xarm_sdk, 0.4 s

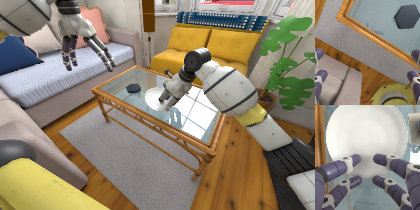R 820 186 466, 10 36 -93, 96 -29 0, 26, tips 30 -26 235, 29 26 234, -29 24 233, -29 -27 235. L 722 632 681, 0 0 -100, 33 -94 0, 202, tips 29 117 235, 29 -117 234, -29 -117 234, -29 117 234. Camera 265 31 974, 68 28 -68, 38 -92 0
right.set_servo_cartesian([820.4, 186.2, 465.9, -179.8, -22.2, 73.4])
right.set_gripper_position(111)
right.move_thumb(29.5, -26.1, 234.8)
right.move_index(29.5, 25.8, 234.2)
right.move_middle(-29.5, 24.5, 233.5)
right.move_ring(-29.5, -27.0, 234.6)
left.set_servo_cartesian([721.9, 631.5, 681.4, -180.0, 0.0, 19.3])
left.set_gripper_position(850)
left.move_thumb(29.5, 116.9, 234.5)
left.move_index(29.5, -116.9, 234.5)
left.move_middle(-29.5, -116.9, 234.5)
left.move_ring(-29.5, 116.9, 234.5)

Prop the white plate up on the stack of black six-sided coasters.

right.set_servo_cartesian([835.6, 236.8, 457.3, -180.0, -24.2, 72.9])
right.move_thumb(29.5, -26.9, 234.6)
right.move_index(29.5, 25.6, 234.3)
right.move_middle(-29.5, 29.3, 236.6)
right.move_ring(-29.5, -26.7, 235.1)
left.set_servo_cartesian([722.5, 631.6, 681.0, -180.0, 0.0, 19.3])
